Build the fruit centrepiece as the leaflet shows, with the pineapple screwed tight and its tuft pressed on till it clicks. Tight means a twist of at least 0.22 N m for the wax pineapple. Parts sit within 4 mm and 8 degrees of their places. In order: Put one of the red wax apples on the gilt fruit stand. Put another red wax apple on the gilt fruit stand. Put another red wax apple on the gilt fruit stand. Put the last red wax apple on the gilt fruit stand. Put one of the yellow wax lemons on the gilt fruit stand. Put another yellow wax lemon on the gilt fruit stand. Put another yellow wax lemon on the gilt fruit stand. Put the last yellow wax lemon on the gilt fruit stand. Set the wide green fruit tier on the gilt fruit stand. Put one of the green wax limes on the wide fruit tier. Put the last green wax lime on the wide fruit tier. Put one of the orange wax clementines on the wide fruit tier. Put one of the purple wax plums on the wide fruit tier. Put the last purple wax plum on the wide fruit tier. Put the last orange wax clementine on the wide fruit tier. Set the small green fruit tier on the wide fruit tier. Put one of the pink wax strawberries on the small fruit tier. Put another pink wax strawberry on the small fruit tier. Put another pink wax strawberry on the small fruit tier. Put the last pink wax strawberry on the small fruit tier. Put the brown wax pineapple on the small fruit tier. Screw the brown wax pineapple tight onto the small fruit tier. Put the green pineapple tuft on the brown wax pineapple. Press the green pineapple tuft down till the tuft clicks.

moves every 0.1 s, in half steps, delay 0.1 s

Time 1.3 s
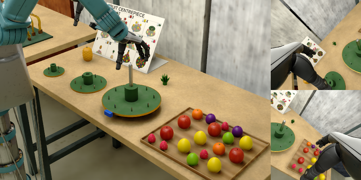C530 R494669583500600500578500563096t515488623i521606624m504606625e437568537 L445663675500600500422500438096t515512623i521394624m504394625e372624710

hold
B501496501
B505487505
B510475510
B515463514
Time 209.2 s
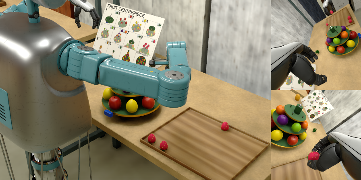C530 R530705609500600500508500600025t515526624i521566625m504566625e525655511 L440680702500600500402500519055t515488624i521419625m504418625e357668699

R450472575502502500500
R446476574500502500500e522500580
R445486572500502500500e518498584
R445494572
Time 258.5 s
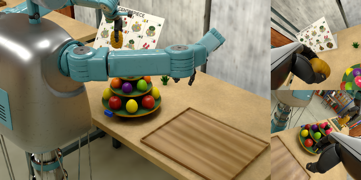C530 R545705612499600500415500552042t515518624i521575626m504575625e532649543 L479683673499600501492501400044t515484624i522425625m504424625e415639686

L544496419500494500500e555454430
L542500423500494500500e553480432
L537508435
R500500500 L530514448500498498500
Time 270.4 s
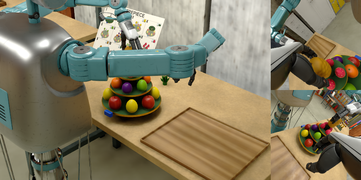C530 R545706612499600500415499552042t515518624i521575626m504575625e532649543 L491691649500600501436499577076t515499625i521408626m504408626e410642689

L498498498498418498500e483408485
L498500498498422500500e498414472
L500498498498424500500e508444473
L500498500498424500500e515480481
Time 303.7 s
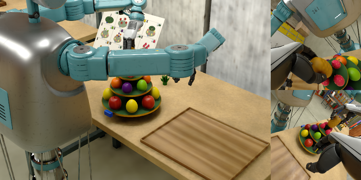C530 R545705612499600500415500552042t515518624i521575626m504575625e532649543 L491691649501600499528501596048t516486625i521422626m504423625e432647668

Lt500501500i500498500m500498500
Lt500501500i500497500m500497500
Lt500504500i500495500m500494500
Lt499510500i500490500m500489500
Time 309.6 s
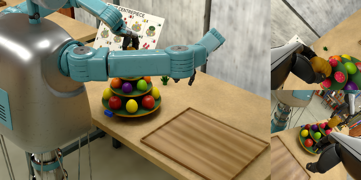C530 R545705612499600500415499552042t515518624i521575626m504575625e532649543 L491691648499600501441500420047t516483624i521420625m503421625e424635676

L500500500498572500500e451504544
L502500498500572500500e453506539
L502500498500572500500e455508535
L500500500498572500500
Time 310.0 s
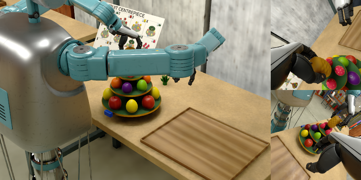C530 R545705612499600500415499552042t515518624i521575626m504575625e532649543 L491691648500600501408500460048t515484624i521420625m503421625e414636685

L500500500498572500500
L500500498500572500500
L502500498500572500500
L502500498500572500500
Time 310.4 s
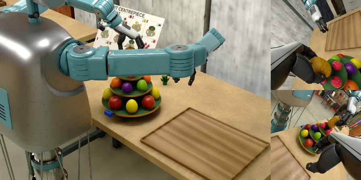C530 R545705612499600500415500552042t515518624i521575626m504575625e532649543 L491691649500600501402499518047t515484624i521421625m503422625e406641692

L502500498500572500500
L500500498500574500500
L500500498500574500500
L500500496500574500500
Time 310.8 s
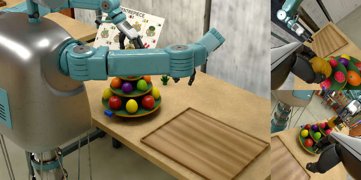C530 R545705612499600500415500552042t515518624i521575626m504575625e532649543 L491691649500600501424500565047t515484625i521421625m503422625e408648691

L500500496500574500500e542518475
L500500496500574502500e549506465
L500500496500572502500e555502458
L500500496500574502500e560500448
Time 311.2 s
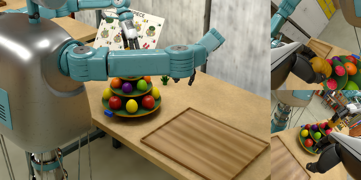C530 R545705612500600500415500552042t515518624i521575626m504575625e532649543 L491691649501600500461500592047t516484625i521421625m503422625e414651687

L500500496502574500500e565498441
L500500496502572500500e563486434
L498500496502562502500e555474436
L498500496502548502500i499503500m501501500e544478443
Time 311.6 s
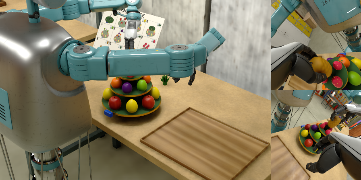C530 R545705612499600500415500552042t515518624i521575626m504575625e532649543 L491691649501600499516501599047t517485625i521421625m504423625e429648672

L498500496502528502500e527488462
Le511496483
hold
hold
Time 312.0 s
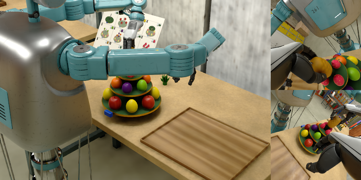C530 R545705612499600500415500552042t515518624i521575626m504575625e532648543 L491691649501600499528500596047t517485625i521421625m504422625e432647668

Lt498493499i500502500
Lt499498500i500501500
Lt500501500i500499500m500499500
Lt500501500i500498500m500498500
Lt500501500i500497500m500497500
Lt500501500i500497500m500497500
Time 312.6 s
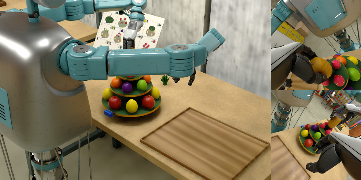C530 R545705612499600500415500552042t515518624i521575626m504575625e532648543 L491691648501600500528500596051t517487625i521420625m504421625e432647667

Lt500505500i500494500m500494500
Lt499511499i500490500m500489500
Lt499513499i500490500m500489500
Lt499508500
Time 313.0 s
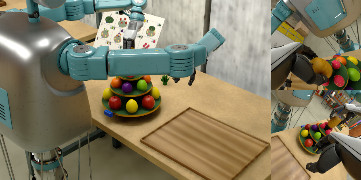C530 R545705612499600500415499552042t515518624i521575626m504575625e532648543 L491691648500600500528500596067t516494624i521412625m504413625e432647667

Lt499502500
hold
L500500500500498500500
L500500500500478500500
L500500500500454500500
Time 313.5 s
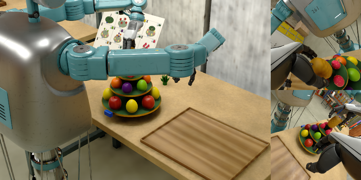C530 R545705612499600500415499552042t515518624i521575626m504575625e532648543 L491691648500600500527500596076t515499624i521408625m504408625e432647668

L498500502500430500500e436500576
L498500502500414500500e424492579
L498500502498408500500e421486570
L500498500498406498500e426476557
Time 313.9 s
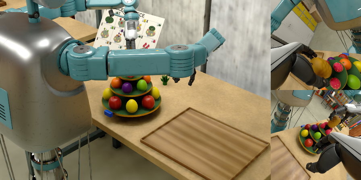C530 R545705612499600500415499552042t515518624i521575626m504575625e532649543 L491691649500600501473499596076t515499624i521408625m504408625e417646685

L500500500498406498500e437460541
L500500500498406498500
L500498500498414498500e468422504
L500496498498422498500e483410485
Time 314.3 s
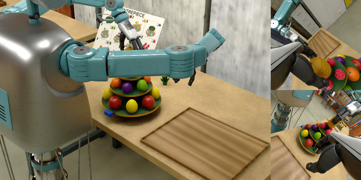C530 R545706612499600500415499552042t515518624i521575626m504575625e532649543 L491692649500600501424499565076t515499624i521408625m504408625e408638690

L500500498498424500500
L500502498500424500500e508440471
L500500500500424500500e515476481
L500500500498416500500e528488478
